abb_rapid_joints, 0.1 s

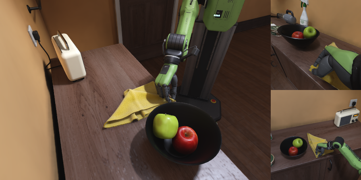R joints 41 2 91 -89 35, 678 -154 25, 17 32 -93, 88 -47 0, 1, tips 15 34 124, 16 58 126, 7 43 74, -10 40 66. Torso joints 591. Camera 1157 -123 484, -70 -27 -66, -34 94 -2
MoveAbsJ [40.6,1.6,90.7,-89.4,34.9], vmax, fine, tool0;
g_MoveTo 1.3;
Set_thumb [15.2,34.4,124.2];
Set_index [16.1,58.3,125.8];
Set_middle [6.6,43.1,74.1];
Set_ring [-10.0,40.1,66.4];
Set_torso [591.5];

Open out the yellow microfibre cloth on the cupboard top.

MoveAbsJ [40.9,1.7,90.1,-89.2,34.9], vmax, fine, tool0;
g_MoveTo 0.4;
Set_thumb [15.1,37.7,124.2];
Set_index [16.5,51.9,125.4];
Set_middle [6.5,43.9,74.6];
Set_ring [-10.0,40.1,66.5];
